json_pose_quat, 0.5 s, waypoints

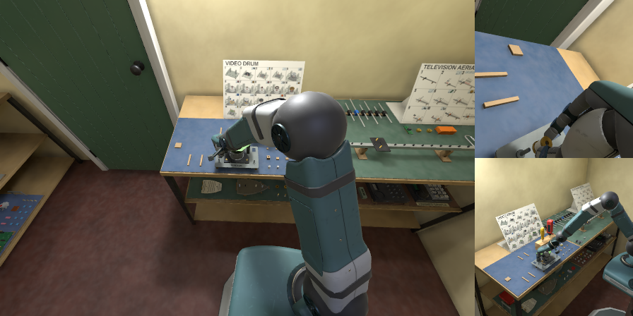R 508 354 79, 3 2 -100, 80 60 4, 2, tips 15 35 124, 16 60 125, 6 45 62. Base. Head 10 53. Camera 13 186 729, 59 11 -80, 18 -98 0
{"arm": {"position": [0.508, 0.354, 0.079], "rotation": [0.008, 0.448, 0.894, 0.016], "gripper": 0.002, "thumb": [0.015, 0.035, 0.124], "index": [0.016, 0.060, 0.125], "middle": [0.006, 0.045, 0.062]}, "base": [0.000, 0.000, 0.000], "head": [0.177, 0.923]}

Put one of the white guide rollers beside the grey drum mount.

{"arm": {"position": [0.501, 0.356, 0.073], "rotation": [0.007, 0.450, 0.893, 0.014], "gripper": 0.001, "thumb": [0.017, 0.044, 0.121], "index": [0.018, 0.051, 0.122]}, "base": [0.000, 0.000, -0.001], "head": [0.174, 0.923]}
